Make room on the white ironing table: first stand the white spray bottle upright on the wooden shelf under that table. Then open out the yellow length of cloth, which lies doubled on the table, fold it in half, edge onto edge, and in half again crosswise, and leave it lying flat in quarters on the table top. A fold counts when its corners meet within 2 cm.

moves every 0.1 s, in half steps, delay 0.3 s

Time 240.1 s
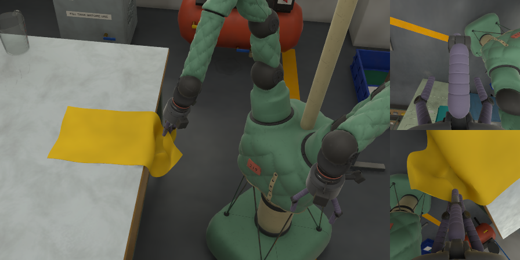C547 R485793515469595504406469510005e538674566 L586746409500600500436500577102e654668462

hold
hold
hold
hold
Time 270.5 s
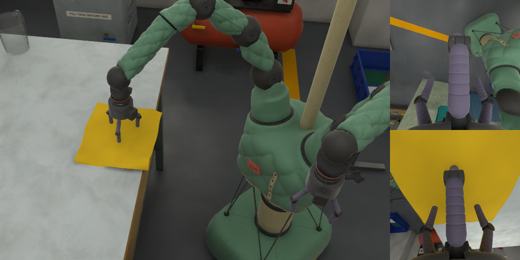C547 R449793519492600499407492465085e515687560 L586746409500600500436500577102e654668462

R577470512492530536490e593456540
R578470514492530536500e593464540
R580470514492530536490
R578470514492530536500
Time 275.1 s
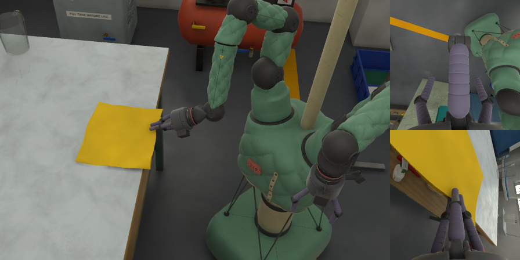C547 R473799526413548509453412505008e545697563 L586746409500600500436500577102e653668462

R498482502499500482500
R492456503496500468500
R485432505496500458500
R476418504494500456500
R472424505494500454500
R466432504493500450500
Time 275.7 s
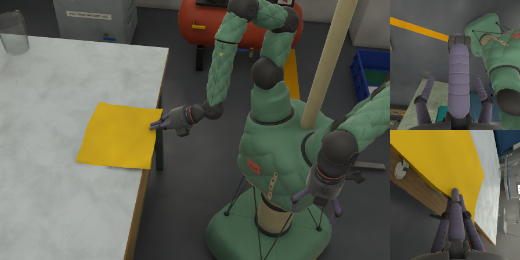C547 R472797526417555509445417505008e548691567 L586746409500600500436500577102e653668462

R460438503493500450500
R458442504493498449500
R454448504493498450500
R450454505493498450500
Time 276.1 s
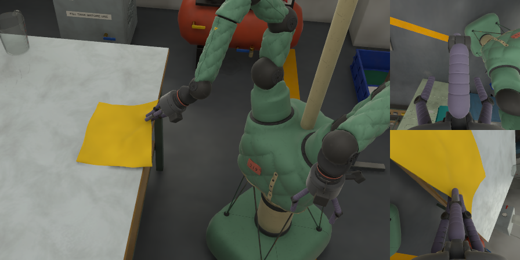C547 R467784527436576508424436508007e549680572 L586746409500600500436500577102e653668462

R446460504493500450500
R444466504494500448500
R442472505494500448500
R440478505493498449500
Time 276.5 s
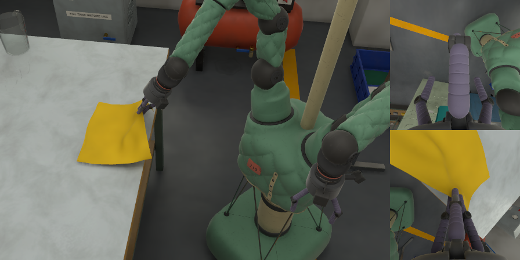C547 R459777528458591505410458509007e542674572 L586746409500600500436500577102e653668462

R436484506493498449500
R434488506493498449500
R432496506493498449500
R430502507493500450500
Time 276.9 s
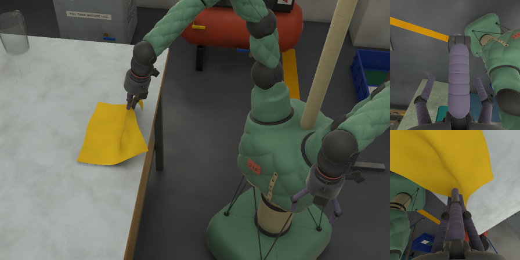C547 R450774529485599503402485510007e528677567 L586746409500600500436500577102e654668462

R428512507493500450500
R428516509496500454500
R447516508496500466500
R470510505498500480500
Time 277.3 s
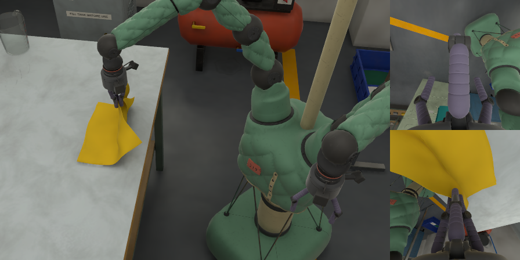C547 R440773530509600500401509510007e510689561 L586746409500600500436500577102e654668462

hold
hold
hold
hold
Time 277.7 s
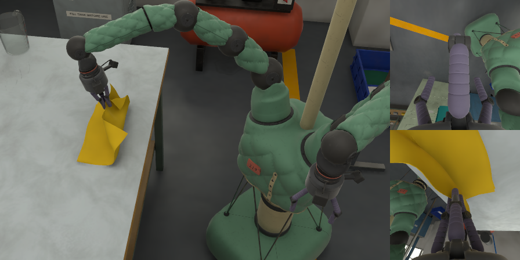C547 R431776531527596497404527510007e498702557 L586746409500600500436500577102e654668462

hold
hold
hold
hold
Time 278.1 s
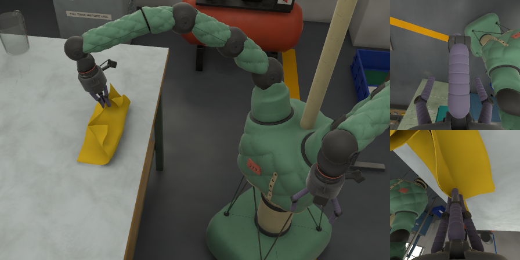C547 R431776531527596498404527510007e498702556 L586746409500600500436500577102e654668462

hold
hold
hold
hold
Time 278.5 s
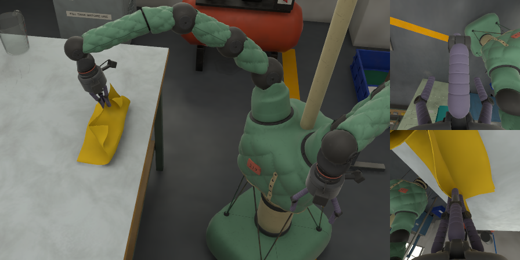C547 R431776531527596498404527510007e498702556 L586746409500600500436500577102e654668462

hold
hold
hold
hold
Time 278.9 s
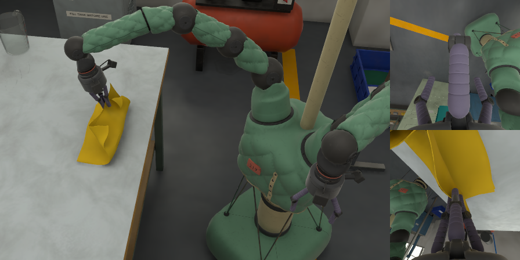C547 R431776531527596498404527510007e498702556 L586746409500600500436500577102e654668462

hold
hold
hold
hold
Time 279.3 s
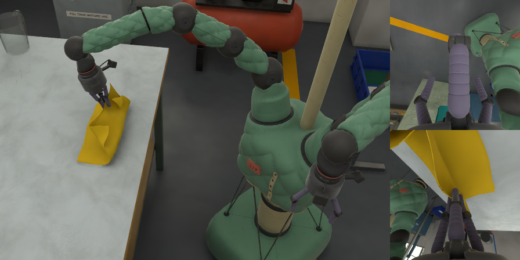C547 R431776531527596498404527510007e498702556 L586746409500600500436500577102e654668462

hold
hold
R498498500500500498500
R480512502499500492500
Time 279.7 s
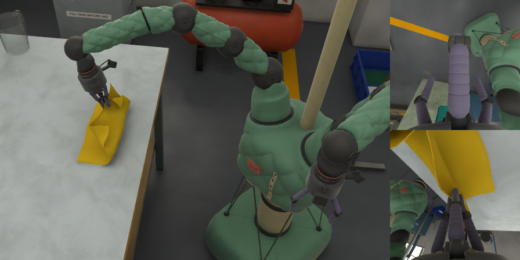C547 R431776531527596498404527510007e498702556 L586746409500600500436500577102e654668462

R458528504499500486500
R446544506499500484500
R443554509
R451558509500500498500
R457558508499500506500
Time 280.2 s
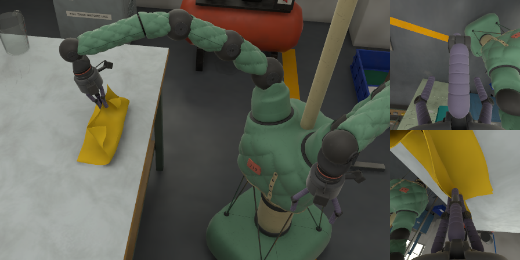C547 R426779531532595497406532510007e491712553 L586746409500600500436500577102e654668462

R461554507500500512500
R463548507502500512500
R472534505502500510500
hold
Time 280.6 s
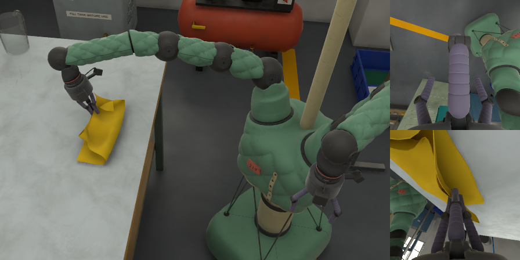C547 R418789532532595497406532510007e485727550 L586746409500600500436500577102e654668462

hold
R500498500
hold
hold
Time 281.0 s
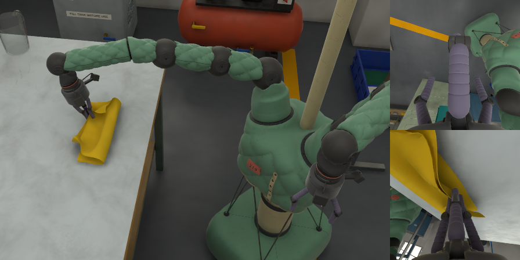C547 R414793533528596498405529510007e484732549 L586746409500600500436500577102e654668462

hold
hold
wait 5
R504496499500500502518
hold
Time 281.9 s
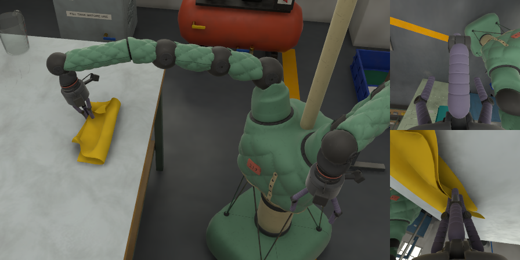C547 R414793533528596498405528510007e483732549 L586746409500600500436500577102e654668462

hold
hold
hold
hold
hold
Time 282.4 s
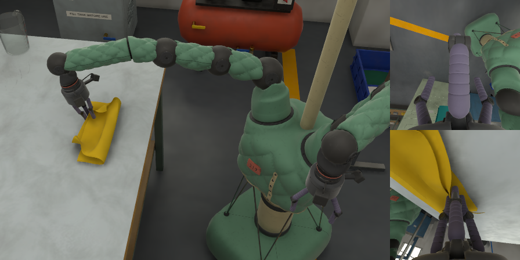C547 R414793533528596498404528510026e484731549 L586746409500600500436500577102e654668462

hold
hold
hold
R498496502
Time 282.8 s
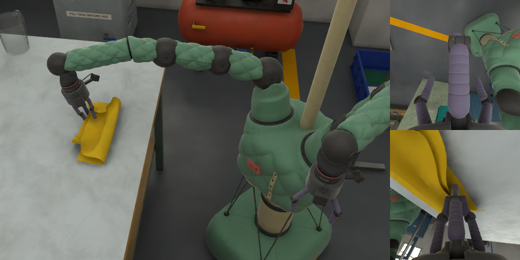C547 R414793533528596498404528510026e484731549 L586746409500600500436500577102e654668462

R480492504500500510500
R458484506502500520500
R444462506503500528500
R446438506503500528500
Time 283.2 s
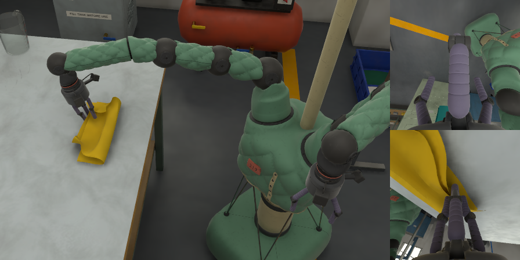C547 R413793533526597498404526510026e484732549 L586746409500600500436500577102e654668462

R462412503502502524500
R480398502503504518505
R500414498502510512500
R515444495501516508500
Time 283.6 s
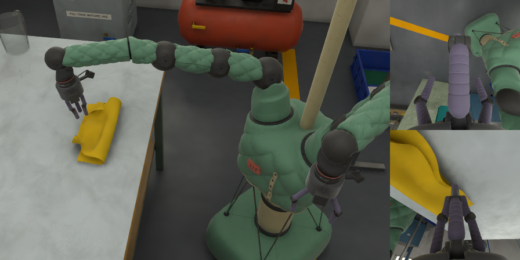C547 R405786533514599499401514510026e483733547 L586746409500600500436500577102e654668462

R527470493501520504500
R533482494501522504500
R539486491501526504504
R550488487503536504500
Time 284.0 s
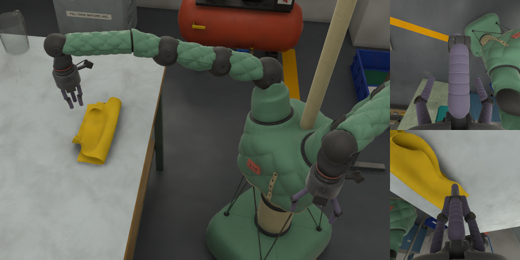C547 R406776533508600499402508519031e486723549 L586746409500600500436500577102e654668462

R562486484503544504504
R570486481503550504500
R574484480503550504504
R574486480503552504500
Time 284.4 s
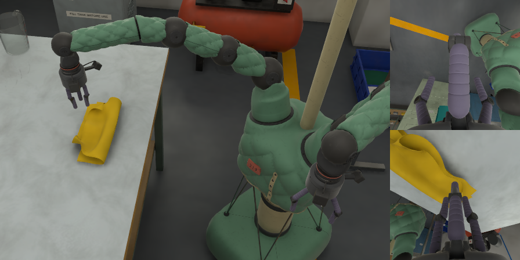C547 R413774531506600499407506537039e493709553 L586746409500600500436500577102e654668462

R574486480503552504503
R574486480501552506500
R574486482501552506504
R574486482503552506500
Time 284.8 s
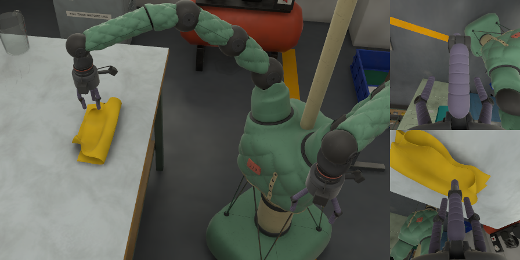C547 R424773528503600500421503561046e502696556 L586746409500600500436500577102e654668462

R564488484503546504500
hold
R523494494500516500500
R508496499
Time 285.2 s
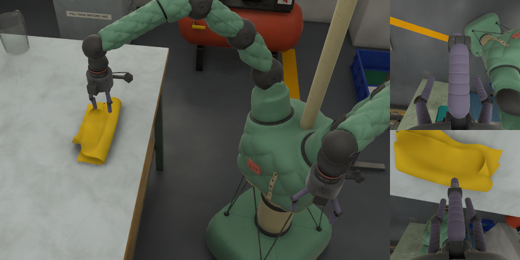C547 R434771525500600500438500578051e511688559 L586746409500600500436500577102e654668462

hold
hold
hold
R504504499500514500506
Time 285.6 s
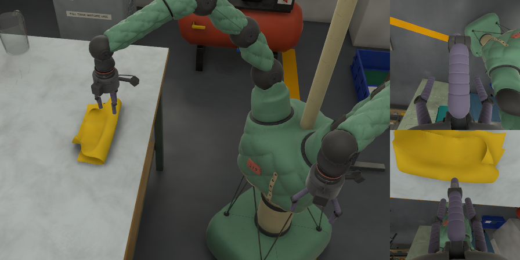C547 R436771525500600500444500583051e513686560 L586746409500600500436500577102e654668462

R504510497500530498512
R506516497502544498500
R505518495502548498518
R505520495502550498500
R505520495502550500505
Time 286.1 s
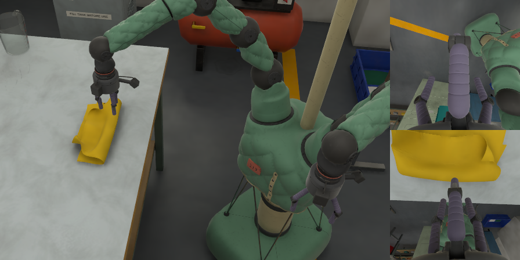C547 R436772524501600500454500589058e512687559 L586746409500600500436500577102e654668462

R505520495500550500500
R505518495500550500505
R505518495500550498500
R505518495502550498506
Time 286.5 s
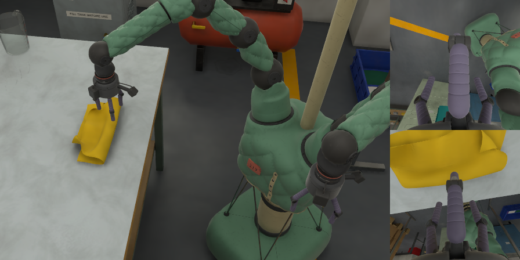C547 R437777523502600501483499598076e511688559 L586746409500600500436500577102e654668462

R505520495502550498500
R505520495502550498506
R505520495502550498500
R505520495500552498506
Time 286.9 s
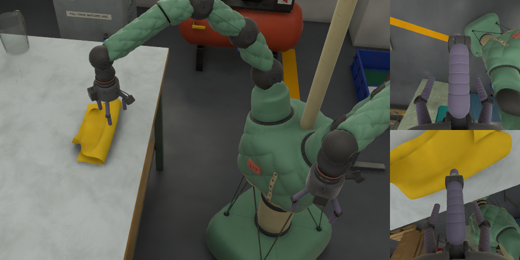C547 R438780522504600501510499600087e510689558 L586746409500600500436500577102e654668462

R507520495500552498500
R507520495500550500505
R507522495502548500500
R505526495502546500500
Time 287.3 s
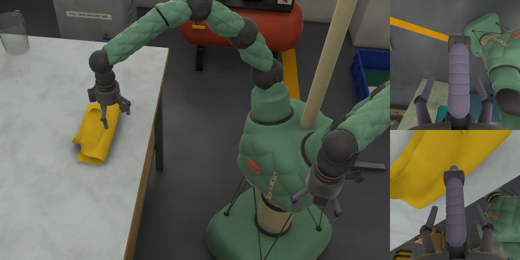C547 R438783522505600500534498594097e509691557 L586746409500600500436500577102e654668462

R507538495502534498500
R509548496
R516548497
R522542498
